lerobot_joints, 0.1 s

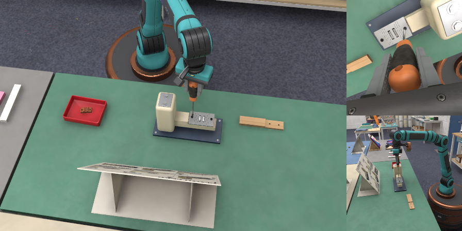R joints -24 14 67 0 99 -142, 726 290 251, 0 0 -100, -25 -97 0, 33. Camera 1518 351 1295, -54 -9 -83, -14 99 -2
{"j1.pos": -23.5, "j2.pos": 14.0, "j3.pos": 66.7, "j4.pos": -0.1, "j5.pos": 99.1, "j6.pos": -142.0, "grip.pos": 30}

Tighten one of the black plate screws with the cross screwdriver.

{"j1.pos": -23.5, "j2.pos": 13.9, "j3.pos": 67.3, "j4.pos": 0.0, "j5.pos": 98.7, "j6.pos": -160.1, "grip.pos": 1}
